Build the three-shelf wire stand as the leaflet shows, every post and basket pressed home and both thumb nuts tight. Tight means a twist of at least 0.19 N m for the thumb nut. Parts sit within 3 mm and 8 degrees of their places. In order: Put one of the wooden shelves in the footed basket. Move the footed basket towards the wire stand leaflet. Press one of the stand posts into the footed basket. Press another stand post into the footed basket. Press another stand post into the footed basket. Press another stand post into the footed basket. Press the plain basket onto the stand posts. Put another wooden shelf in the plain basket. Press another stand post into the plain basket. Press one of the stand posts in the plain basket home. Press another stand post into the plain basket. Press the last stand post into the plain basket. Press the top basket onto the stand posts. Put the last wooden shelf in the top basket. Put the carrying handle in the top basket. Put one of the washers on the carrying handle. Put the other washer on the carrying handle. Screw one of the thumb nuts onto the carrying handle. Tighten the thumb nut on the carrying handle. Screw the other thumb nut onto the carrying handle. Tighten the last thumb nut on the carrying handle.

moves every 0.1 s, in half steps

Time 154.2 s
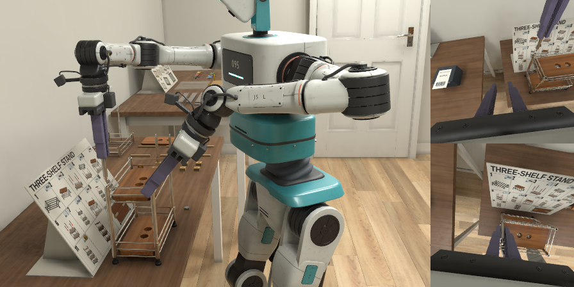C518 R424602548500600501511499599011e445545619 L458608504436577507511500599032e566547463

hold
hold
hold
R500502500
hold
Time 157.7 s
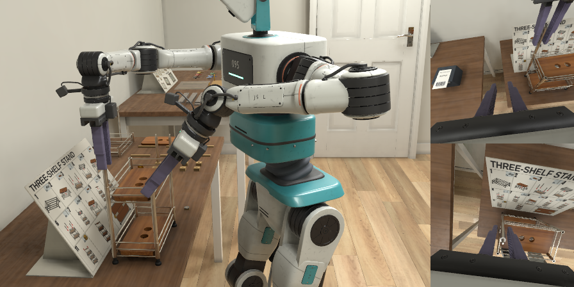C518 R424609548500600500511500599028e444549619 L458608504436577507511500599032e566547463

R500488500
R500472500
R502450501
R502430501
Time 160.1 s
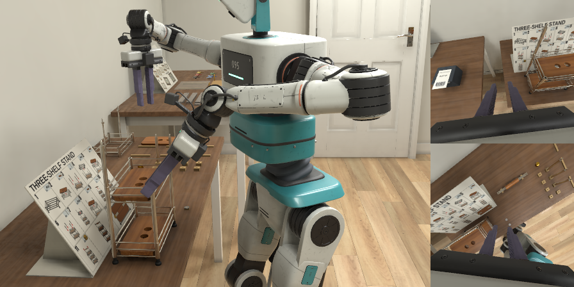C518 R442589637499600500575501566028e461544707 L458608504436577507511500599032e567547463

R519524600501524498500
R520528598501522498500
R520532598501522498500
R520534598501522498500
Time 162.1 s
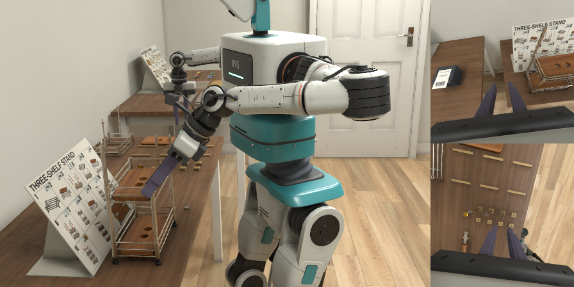C518 R462636736501600499600499492028e536558727 L459608504436577507511500599032e566548463

R503558525503506499500e492514502
R499558509 Le500494500
R498556503502500501500e490514501
R497552501
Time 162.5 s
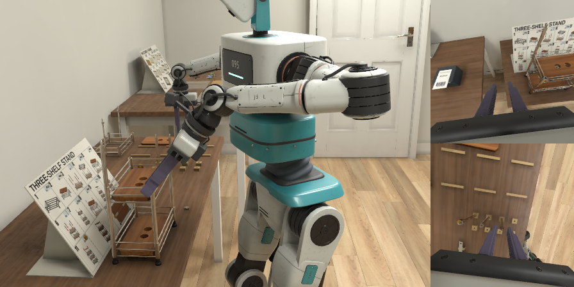C518 R463648740501600500599499489028e533561727 L458607504436577507511500599032e566547463

R500552500
R503550499
R503548502e493516500
R501542498
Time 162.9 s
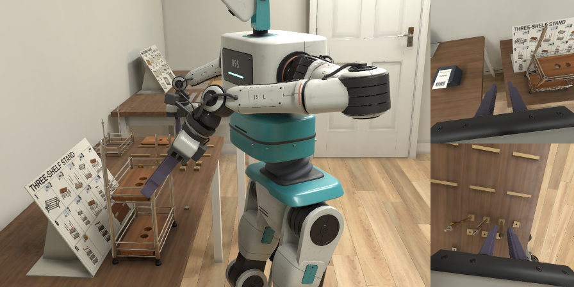C518 R463660740501600500599499489028e531563727 L458608504436577507511500599032e566547463

R499532497
R500520500
hold
R500502500
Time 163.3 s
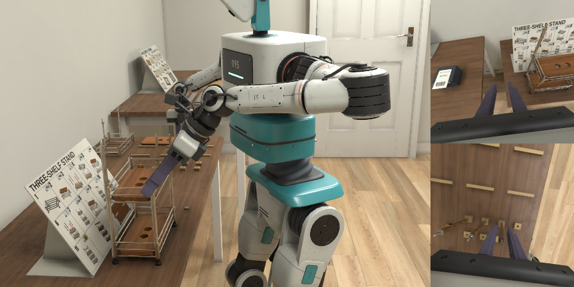C518 R463664740501600500599499490028e529565728 L458608504436577507511500599032e566547463

R498500499500500500472
hold
R500500500
hold
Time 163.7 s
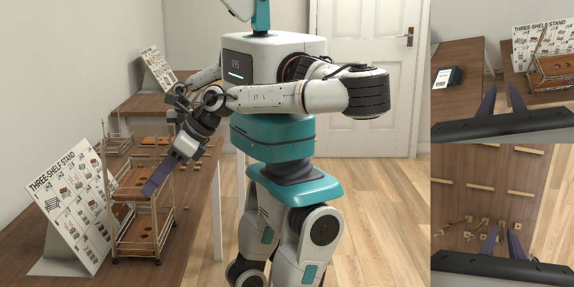C518 R463665740501600500599499490017e529565728 L458608504436577507511500599032e566547463

hold
hold
hold
hold
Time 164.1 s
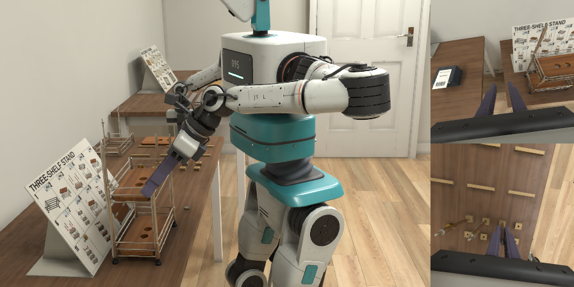C518 R463664740500600501599500490011e529565728 L458608504436577507511500599032e566547463

R502496501
R502490501
R502480501
R502470501
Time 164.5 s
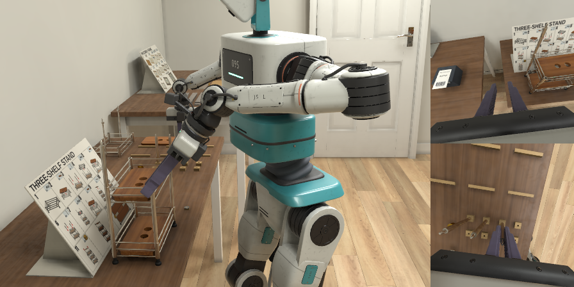C518 R463661740500600500599500490011e530564728 L458608504436577507511500599032e566547463

R501456498e514492497
R498442496
R495432490500498500500
R493428477500494500500e513486499
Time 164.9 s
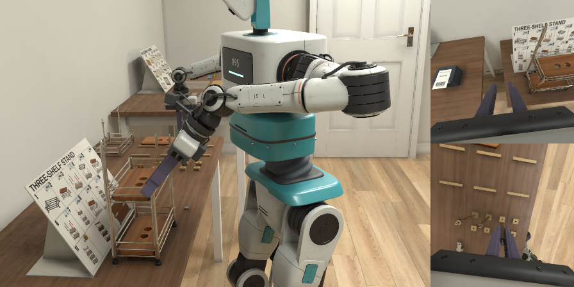C518 R462648738500600501600500491011e533561727 L458608504436577507511500599032e566546463

R488432452500488500500
R485442431498484499500
R482450417498480499500e489492502
R480452412498478499500 Le502504501
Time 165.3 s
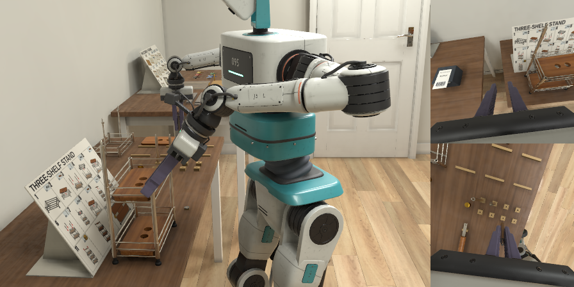C518 R459636723500600501600500504011e533558727 L458607504436577507511500599032e566546463

R479452411500478500500e474496507
R481452410498478499500
R480452409498478499500
R479458411498478499500e445500508
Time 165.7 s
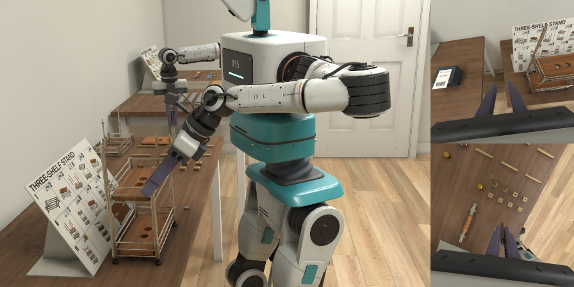C518 R455625704500600501598499520011e526557729 L458608504436577507511500599032e566546463

R477458409498478499500
R478456408498478499500
R480456409500478500500
R481456410499478502500
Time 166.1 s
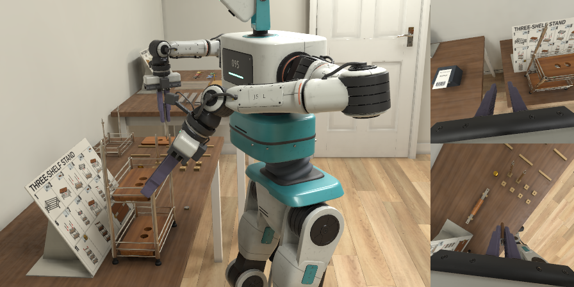C518 R450616684500600502593499536011e510556730 L458608504436577507511500599032e566546463

R481454410497478501500
R481454410498478499500
R484456407498478499500
R486460406498478499500
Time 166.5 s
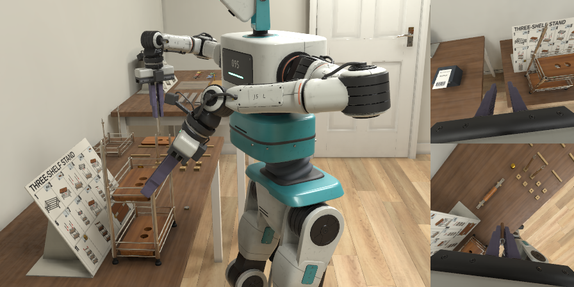C518 R446606664500600501586499551011e490554726 L458608504436577507511500599032e566546463

R489464403500478500500
R491468399500478500500
R495472397497476501500e405476437
R497478396497476501500e415472432 Le500504500
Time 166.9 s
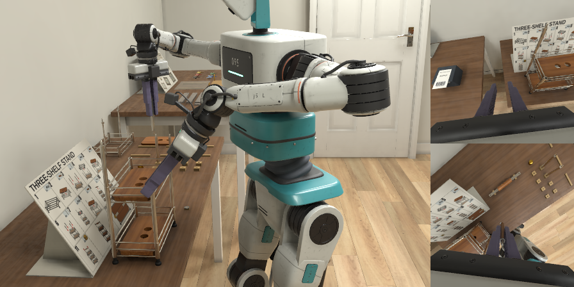C518 R445599642500600501576499566011e467550714 L458607504436577507511500599032e566545463

R501486398498476499500
R500488400500478500500
R505490399497478501500
R510496399497476501500e445480411
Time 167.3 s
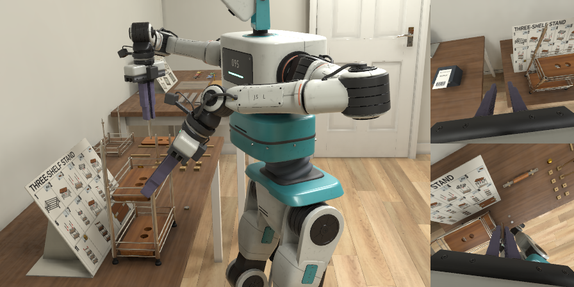C518 R445597620500600501563499577011e450545695 L458608504436577507511500599032e566547463

R512498399497476501500
R512500399499478502500
R511504400500478500500
R512504399498476499500
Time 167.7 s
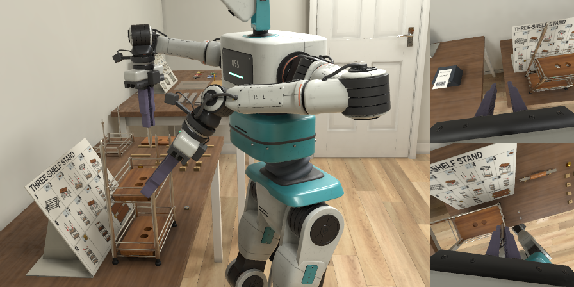C518 R448597598500600502549498587011e441542673 L458608504436577507511500599032e566547463

R511502398497476501500
R509498397497478501500e490488401
R512498399497478501500
R515498398499476502500
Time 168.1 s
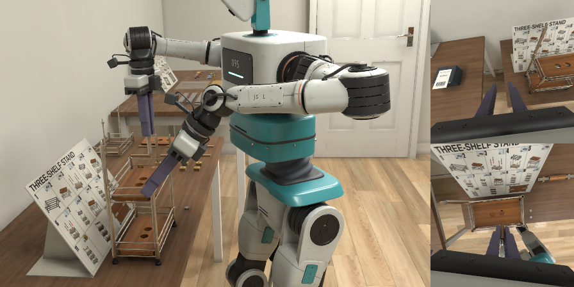C518 R451597576500600501533499594011e438540651 L458608504436577507511500599032e566547463

R515500398499476502500
R515502398497478501500
R514504400497478501500
R512506406497480501500
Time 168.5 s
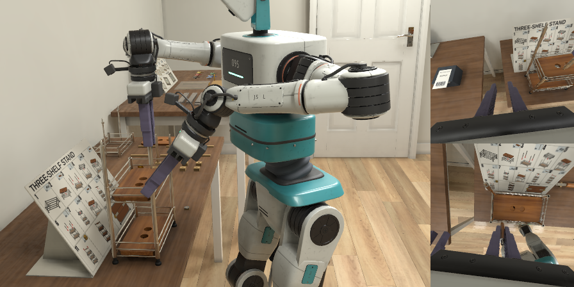C518 R454598554500600502516498599011e442540629 L458608504436577507511500599032e566547463

R507516429497486501500
R503526454497492501500
R500524478
R497516493
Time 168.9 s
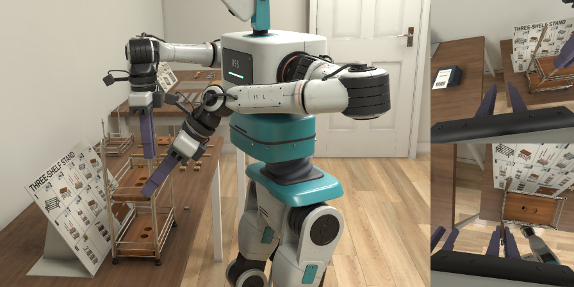C518 R455602545500600501511499599011e445543619 L458608504436577507511500599032e566547463

hold
hold
R500500500
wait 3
R499502497
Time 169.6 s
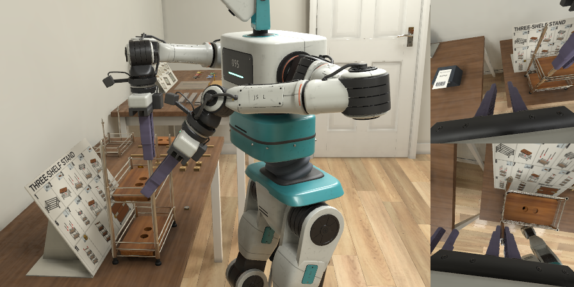C518 R455603545500600500511500599011e445543619 L458608504436577507511500599032e566547463

R499506497
R501508498
R501510498
R502510497
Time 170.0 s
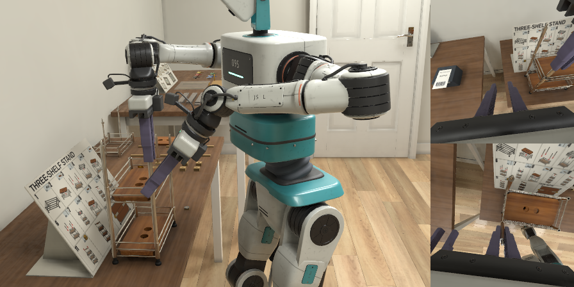C518 R455605544500600500511500599011e445544618 L458608504436577507511500599032e566547463

R501512498
R500512500
R500510500
R500510500
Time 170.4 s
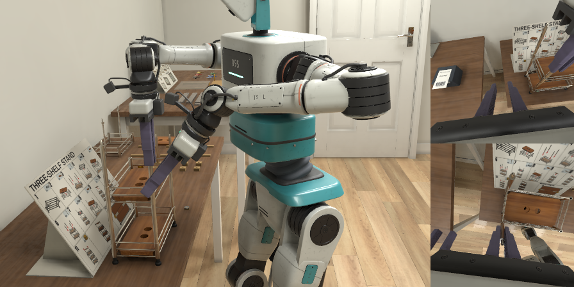C518 R455607544500600501511499599011e445545618 L458608504436577507511500599032e566547463

R500506500
R500504500
hold
hold
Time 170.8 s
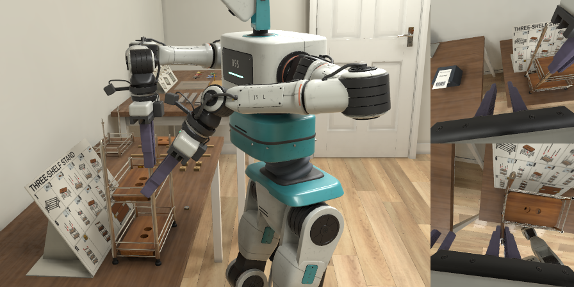C518 R455608544500600500511500599011e445546618 L458608504436577507511500599032e566547463

hold
R501500498
R501502498
R501504498
R501506498
R501508498
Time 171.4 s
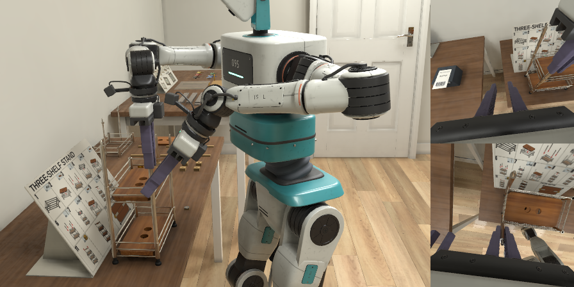C518 R455609544500600501511499599011e445546618 L458608504436577507511500599032e566547463

R501508498
R501510498
R501512498
R501512498
R501514498
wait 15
R501512498
hold
R501510498
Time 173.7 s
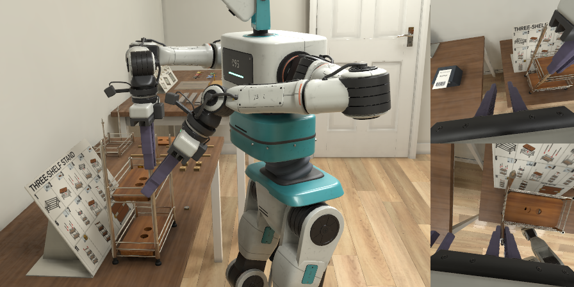C518 R455609544499600501511500599011e445546618 L458608504436577507511500599032e566547463

R501508498
hold
hold
R501506498
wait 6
R502504497
hold
R502502497
R500500496
R500498496
hold
R502496497
hold
hold
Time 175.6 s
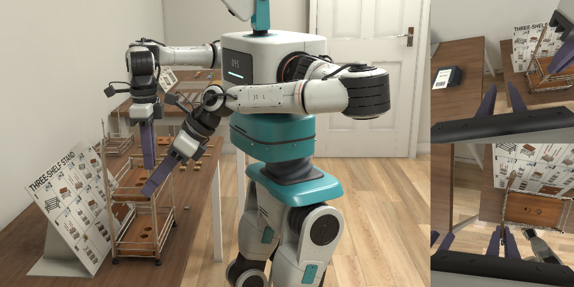C518 R455609544499600501511500599011e445546618 L458608504436577507511500599032e566547463

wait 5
R502494497
R504494498
hold
R504492498
R503492499
R503490499
hold
hold
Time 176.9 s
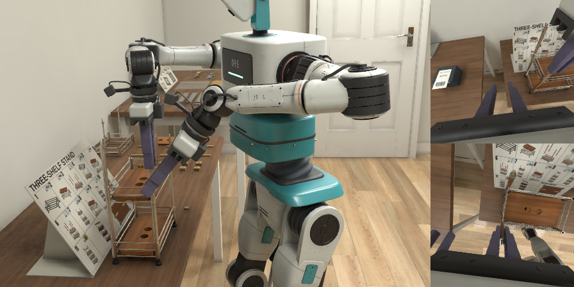C518 R455609544500600500511500599011e445546619 L458608504436577507511500599032e566547463

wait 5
R503494499
R503496499
R501498498
R501500498
R501500498
R501500498
